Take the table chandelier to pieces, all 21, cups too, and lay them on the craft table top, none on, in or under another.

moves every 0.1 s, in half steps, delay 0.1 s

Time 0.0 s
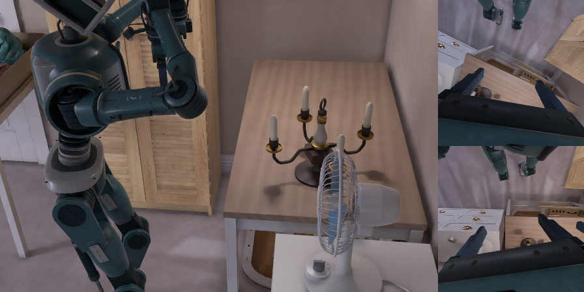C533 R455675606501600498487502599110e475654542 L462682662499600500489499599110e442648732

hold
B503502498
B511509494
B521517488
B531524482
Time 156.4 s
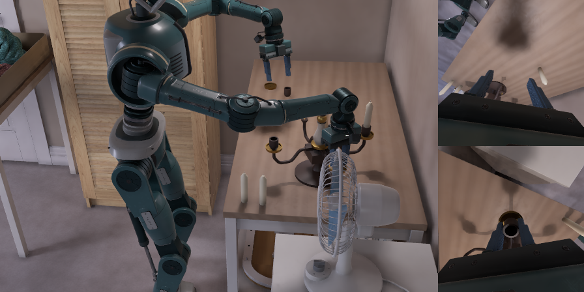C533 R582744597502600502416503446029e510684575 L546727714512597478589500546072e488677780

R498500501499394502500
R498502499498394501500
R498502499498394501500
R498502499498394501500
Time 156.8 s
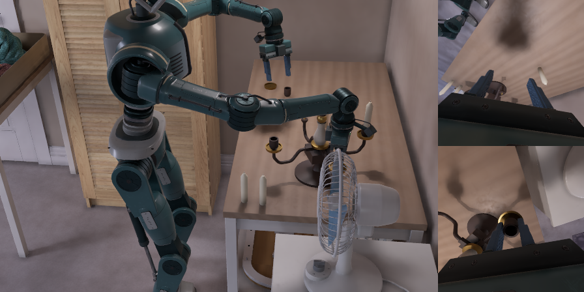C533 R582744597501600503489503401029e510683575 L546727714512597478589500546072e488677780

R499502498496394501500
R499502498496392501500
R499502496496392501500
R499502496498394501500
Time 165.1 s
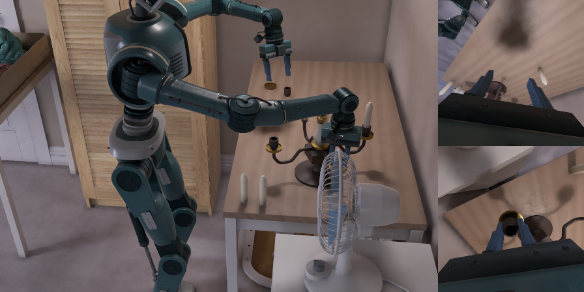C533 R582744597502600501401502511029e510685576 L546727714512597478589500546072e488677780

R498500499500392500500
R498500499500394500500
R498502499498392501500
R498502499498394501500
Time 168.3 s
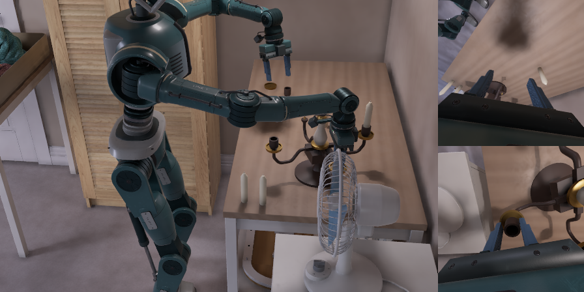C533 R582744597500600499494501600042e510681575 L546727714512597478589500546072e488677780

hold
hold
hold
R500498500500516500500
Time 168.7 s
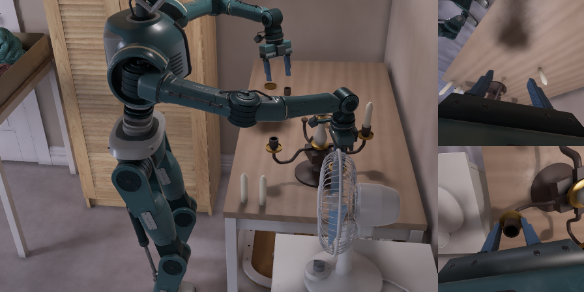C533 R582744597500600498494502600042e511681576 L546727714512597478589500546072e488677780

R500498500500538500500
R500498500500562500500
R500500500500582500500
R500500500500596500500
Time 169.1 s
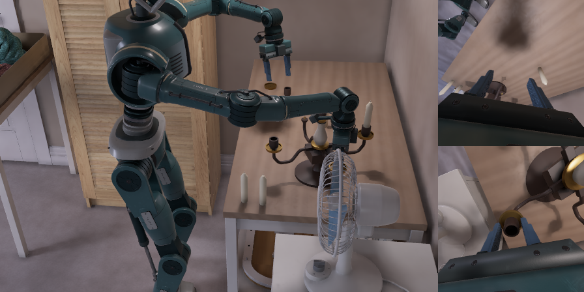C533 R582744597499600498535502594042e511681576 L546727714512597478589500546072e488677780

R500500500499604498500
R500500500499606498500
R500502500500606500500
R500502500500608500500
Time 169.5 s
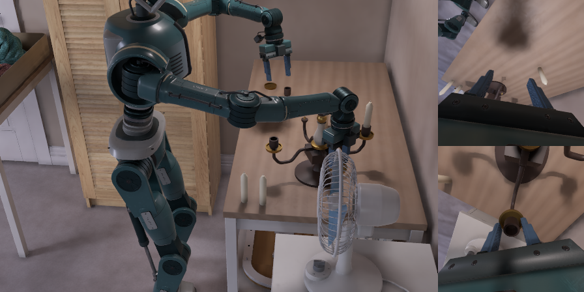C533 R582744597499600498586502551042e510681575 L546727714512597478589500546072e488677780

R501500502500606500500
R500500500500606500500
R500500500500606500500
R502500499500606500500
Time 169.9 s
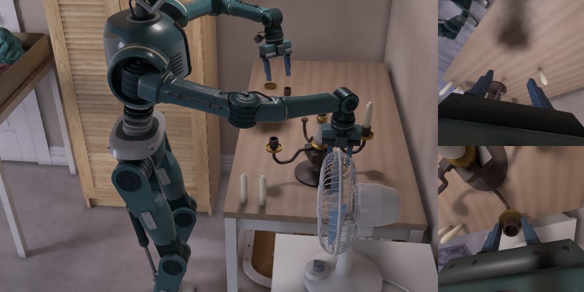C533 R582744597498600500594502466042e510682576 L546727714512597478589500546072e488677780

R502500501500606500500
R500500500500606500500
R500500500499606498500
R499500498499608498500
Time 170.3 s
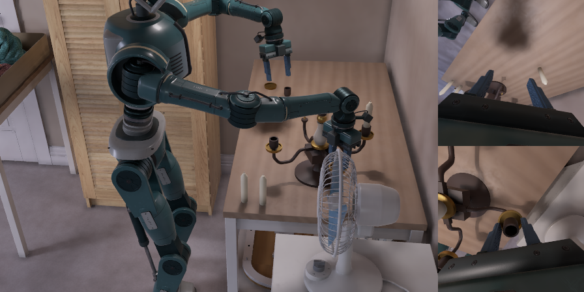C533 R582744597499600501543502410042e510682576 L546727714512597478589500546072e488677780

R500502500500608500500e498510501
R500502500500608500500e499512502
R498500501500606500500
R499498498500606500500
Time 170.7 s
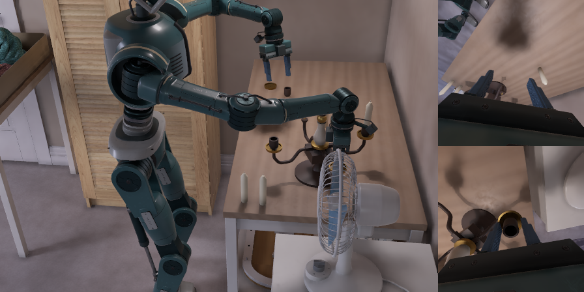C533 R582744597500600502466502406042e510684576 L546727714512597478589500546072e488677780

R499500498500606500500
R500500500500606500500
R501500502500608500500
R500500500500608500500
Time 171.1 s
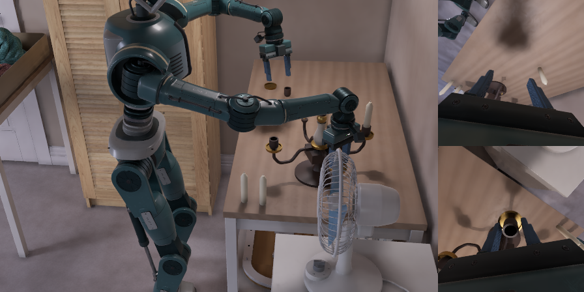C533 R582744596502600501410502457042e510684576 L546727714512597478589500546072e488677780

R498500501500606500500
R498500501500606500500
R500500500500604500500
R500500500500594500500
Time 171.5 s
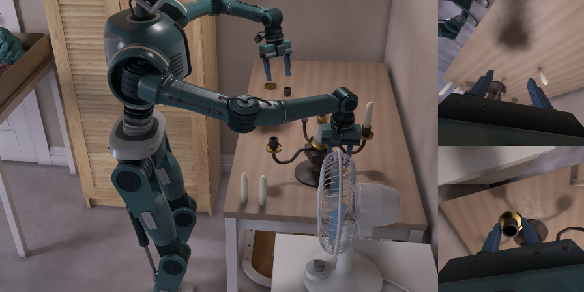C533 R582744597502600500406502533042e510685576 L546727714512597478589500546072e488677780

R500500500500580500500
R501500502500558500500
R502498501500538500500
R502498501500518500500
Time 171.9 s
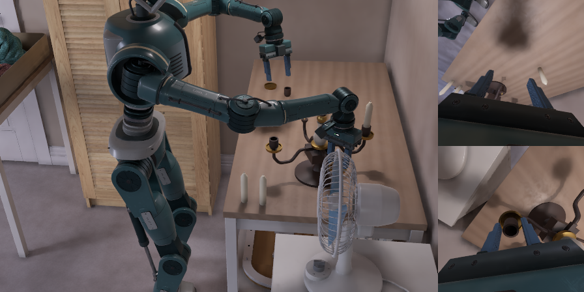C533 R582744597502600499429502571042e510685576 L546727714512597478589500546072e488677780

R500500500
hold
R500500500
R500500500500500500496
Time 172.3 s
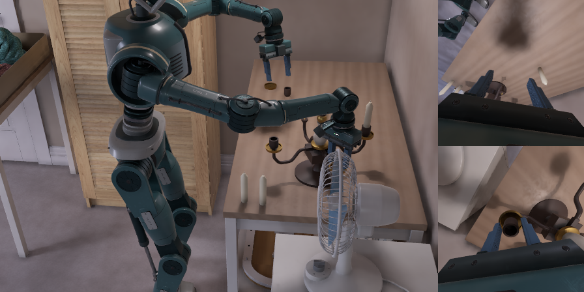C533 R582744597502600499431502572042e510685576 L546727714512597478589500546072e488677780

hold
R500500500500500500496
hold
R500500500500500500496
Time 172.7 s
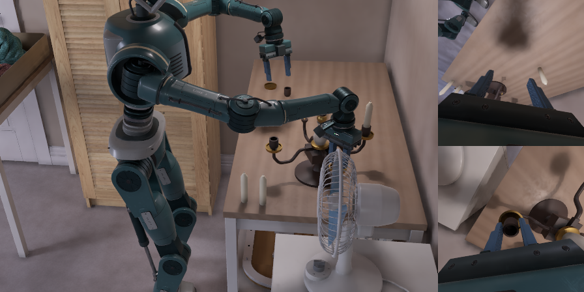C533 R582744597502600499431502573034e510685576 L546727714512597478589500546072e488677780

hold
R500500500500500500496
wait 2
R500500500500500500506
hold
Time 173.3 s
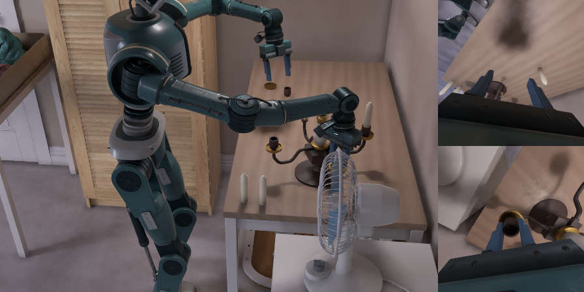C533 R582744597501600499431502573030e510685576 L546727714512597478589500546072e488677780

hold
R500500500499482498500
R500500500499462498500
R500500500500438500500
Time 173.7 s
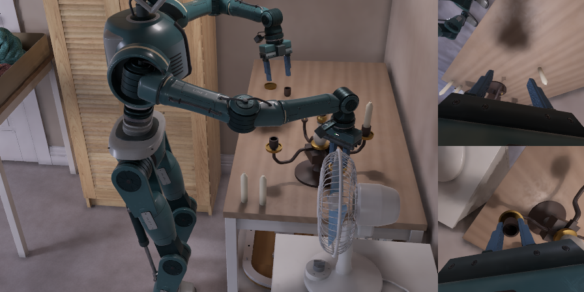C533 R582744597502600499425502566030e510685576 L546727714512597478589500546072e488677780

R500500500500418500500
R500500500500402500500
R500500500500396500500
R500500500500396500500
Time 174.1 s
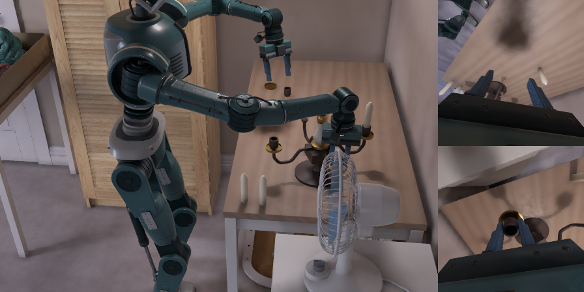C533 R582744597502600501401502510030e510685576 L546727714512597478589500546072e488677780

R499500498500394500500
R499500498498394501500
R499502498498394501500
R499502498498394501500
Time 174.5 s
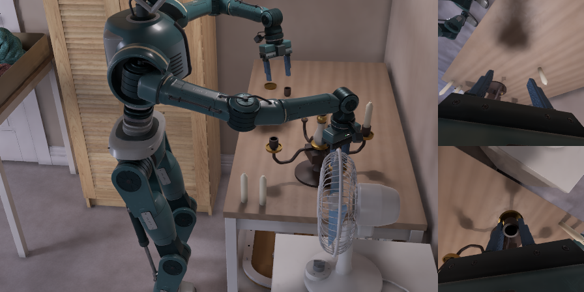C533 R582744597501600502429503430030e510684576 L546727714512597478589500546072e488677780

R499502498498394501500
R499502498498394501500
R499502498498394501500
R498502499496394501500
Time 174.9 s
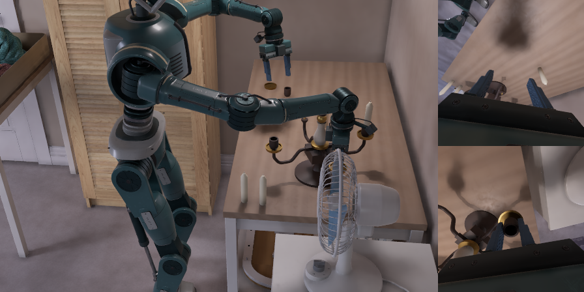C533 R582744597501600503489503401030e510683575 L546727714512597478589500546072e488677780

R498502499496392501500
R499502498496392501500
R499502498498394501500
R499502498498394499500
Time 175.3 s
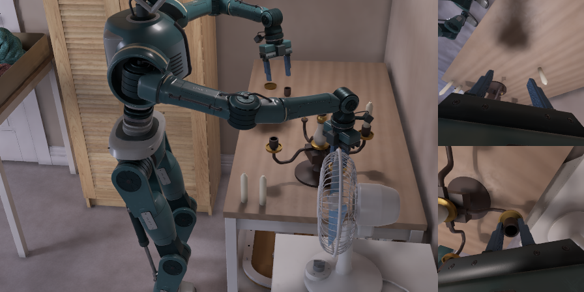C533 R582744597498600502570502428030e510682576 L546727714512597478589500546072e488677780

R499500498499394498500
R502502499500396500500
R502502499498392501500
R500500500498392501500
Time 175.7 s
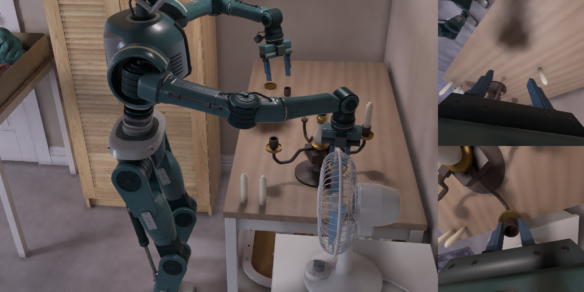C533 R582744597498600500600502498030e510682576 L546727714512597478589500546072e488677780

R499500498500392500500
R499500498500392500500
R499502498500394500500
R499502498499394502500
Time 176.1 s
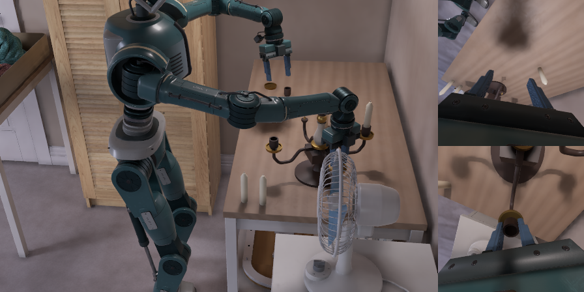C533 R582744597500600499572501569029e510681575 L546727714512597478589500546072e488677780

R499502498499396502500
R499502498498406501500
R499502498498420501500
R499502498496440501500
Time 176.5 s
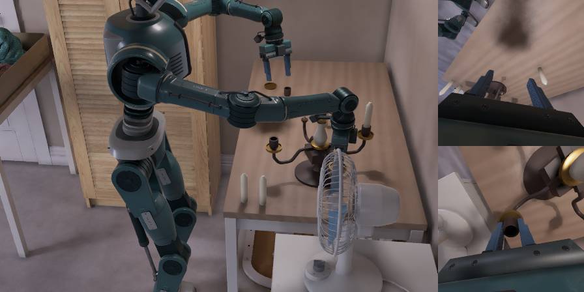C533 R582744597501600499519500598029e510681575 L546727714512597478589500546072e488677780

R499502498496462501500
R499502498498482501500
hold
R499502498498498501500
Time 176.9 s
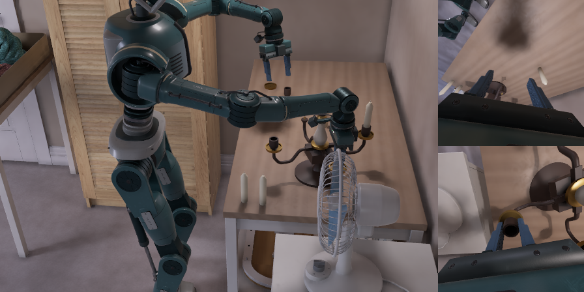C533 R582744597501600499494501600030e510681575 L546727714512597478589500546072e488677780

hold
hold
R499502498496500501514
R499502498496500501512
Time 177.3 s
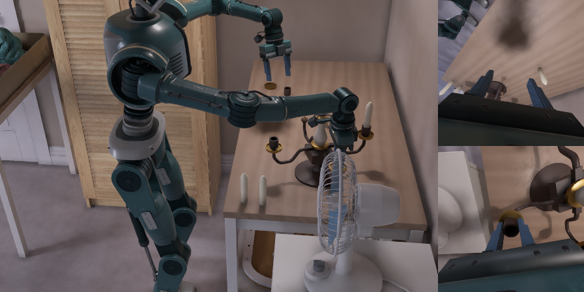C533 R582744597501600499494501600030e510681575 L546727714512597478589500546072e488677780

R500500500498500501500
R501498502
hold
hold
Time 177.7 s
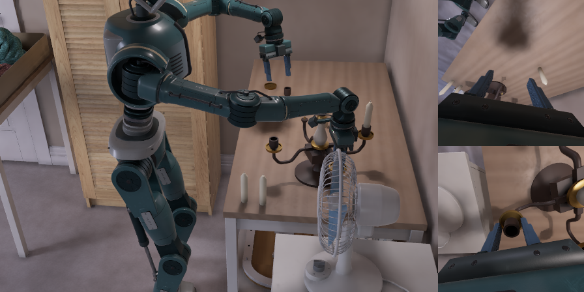C533 R582744597500600498494502600042e510681575 L546727714512597478589500546072e488677780

R500500500500518500500
R500500500500538500500
R500500500500562500500
R500498500500582500500
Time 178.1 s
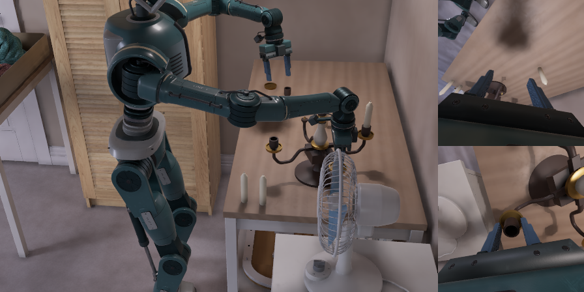C533 R582744597500600498519502598042e510681575 L546727714512597478589500546072e488677780

R500498500500598500500
R500500500500604500500
R500502500500606500500
R500500500500606500500
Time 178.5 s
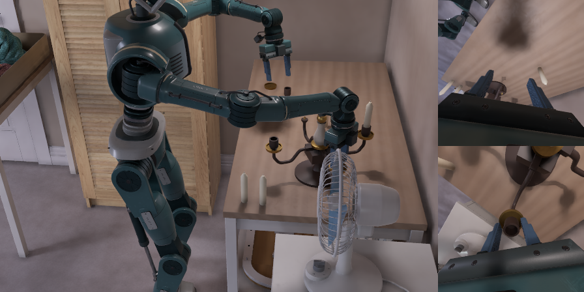C533 R582744597499600498575502566042e510681575 L546727714512597478589500546072e488677780

R500500500500606500500
R500500500500608500500
R500502500500608500500
R500500500500604500500
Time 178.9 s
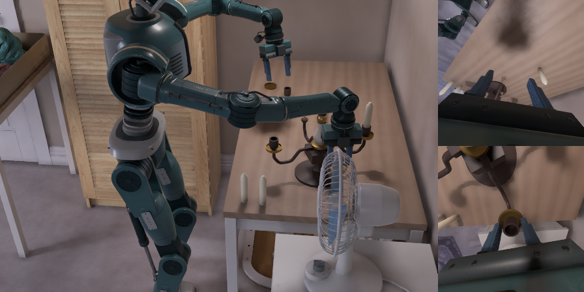C533 R582744597498600500599502485042e510682575 L546727714512597478589500546072e488677780

R500500500500606500500
R500498500500606500500
R500500500500608500500
R500500500500608500500
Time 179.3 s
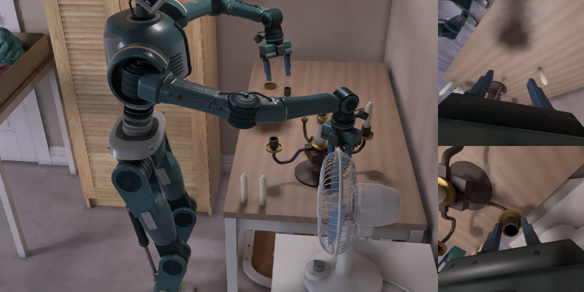C533 R582744597498600502559502420042e510682575 L546727714512597478589500546072e488677780

R500500500500606500500
R500500500498606501500
R500500500498606501500
R500500500500608500500e498510501
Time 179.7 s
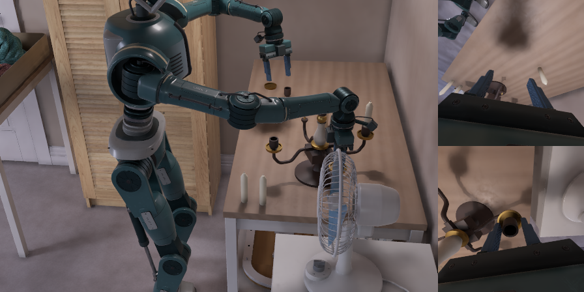C533 R582744597500600502486502401042e510682576 L546727714512597478589500546072e488677780

R500500500500608500500
R500500500500606500500
R502500501500606500500
R500500500500606500500
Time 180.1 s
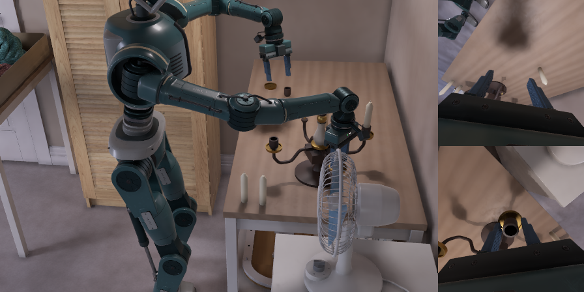C533 R582744597501600502420502440042e510684576 L546727714512597478589500546072e488677780

R500500500500606500500
R499500498500608500500
R498502501500606500500
R498502501500604500500
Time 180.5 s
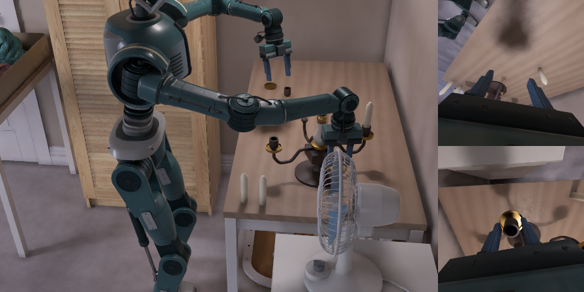C533 R582744596502600501400502504042e510684576 L546727714512597478589500546072e488677780

R500500500500594500500
R500500500500580500500
R500500500500558500500
R500500500500538500500
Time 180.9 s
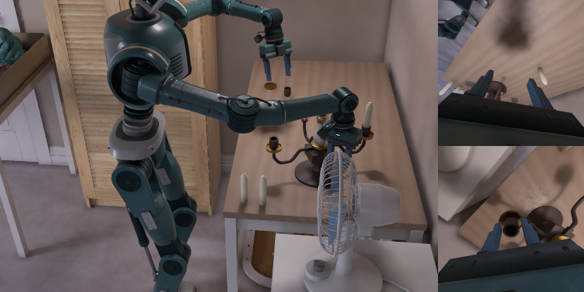C533 R582744597502600499425502566042e510685576 L546727714512597478589500546072e488677780

R500500500500520500500
hold
hold
R500498500500500500496
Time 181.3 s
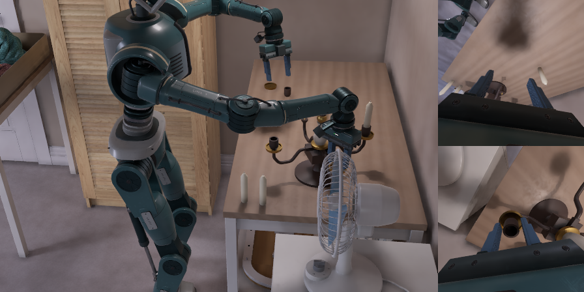C533 R582744597502600499431502573042e510685576 L546727714512597478589500546072e488677780

hold
R500500500500500500496
hold
R500500500500498500496
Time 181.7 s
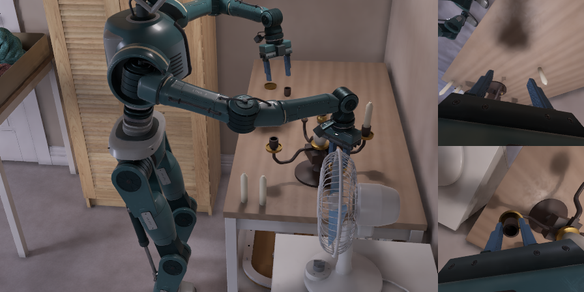C533 R582744597502600499432502573033e510685576 L546727714512597478589500546072e488677780

hold
R500500500500500500496
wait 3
R502496499
R502494499
